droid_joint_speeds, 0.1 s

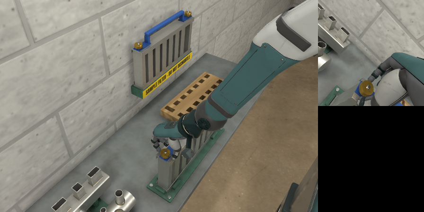R joints 90 29 127 -13 0, 71 -487 196, 0 0 -100, 0 -100 0, 23, tips 15 21 124, 15 73 126, 7 44 74. Torso joints 803. Base. Camera 500 -213 844, -61 -42 -67, -58 82 0

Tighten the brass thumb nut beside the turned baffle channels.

[0.00, 0.03, -0.01, -0.02, 0.00, 0.76, 0.000, 0.000, 0.000, 0.000, 0.000, 0.000, 0.000, 0.000, 0.000, 0.000, 0.000, 0.000, 0.00]
